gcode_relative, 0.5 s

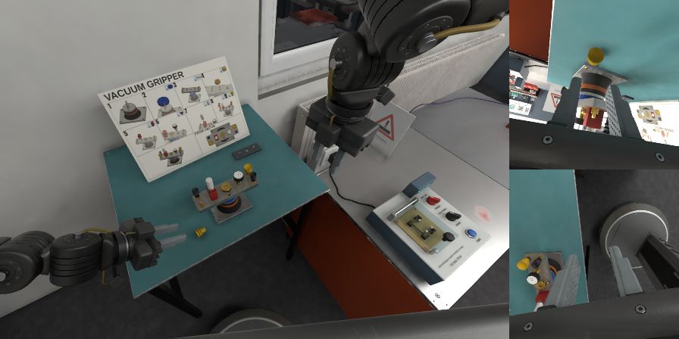R 419 -182 272, 0 0 -100, -82 -57 0, 36. L 374 173 74, 44 -64 -63, 79 61 -6, 30. Base. Camera 126 -6 622, 63 -5 -78, -9 -100 0

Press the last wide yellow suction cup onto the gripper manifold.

T2 G91 G1 X1.7 Y-6.3 Z-9.5 A1.1 B-2.3 C-1.7 S29.9
